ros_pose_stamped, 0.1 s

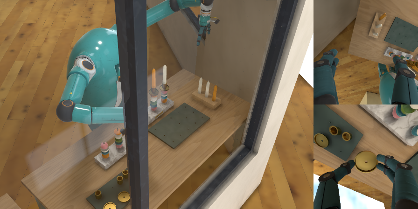R 411 -376 151, 1 0 -100, -34 94 -1, 50, tips 0 -34 145, 12 33 147, -12 33 147. L 445 367 394, 0 0 -100, 0 -100 0, 126, tips 0 75 145, 12 -74 147, -12 -74 147. Base. Camera 963 -1331 1432, -32 67 -67, 90 44 1
right_pose: {position: {x: 0.4111, y: -0.3761, z: 0.1515}, orientation: {x: -0.175, y: 0.985, z: -0.003, w: 0.002}}
right_gripper: {position: 0.0498}
right_thumb: {thumb_x: 0.0000, thumb_y: -0.0340, thumb_z: 0.1455}
right_index: {index_x: 0.0115, index_y: 0.0328, index_z: 0.1469}
right_middle: {middle_x: -0.0115, middle_y: 0.0330, middle_z: 0.1466}
left_pose: {position: {x: 0.4452, y: 0.3668, z: 0.3941}, orientation: {x: 1.000, y: 0.000, z: -0.001, w: 0.001}}
left_gripper: {position: 0.1261}
left_thumb: {thumb_x: 0.0000, thumb_y: 0.0751, thumb_z: 0.1454}
left_index: {index_x: 0.0115, index_y: -0.0741, index_z: 0.1465}
left_middle: {middle_x: -0.0115, middle_y: -0.0741, middle_z: 0.1465}
base: {forward: 0.0000, left: 0.0000, turn_left: 0.000}

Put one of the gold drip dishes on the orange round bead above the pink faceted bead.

right_pose: {position: {x: 0.3994, y: -0.3469, z: 0.1625}, orientation: {x: -0.243, y: 0.970, z: 0.001, w: 0.000}}
right_gripper: {position: 0.0352}
right_thumb: {thumb_x: 0.0000, thumb_y: -0.0252, thumb_z: 0.1439}
right_index: {index_x: 0.0115, index_y: 0.0248, index_z: 0.1458}
right_middle: {middle_x: -0.0115, middle_y: 0.0263, middle_z: 0.1456}
left_pose: {position: {x: 0.4451, y: 0.3668, z: 0.3942}, orientation: {x: 1.000, y: 0.000, z: 0.000, w: 0.001}}
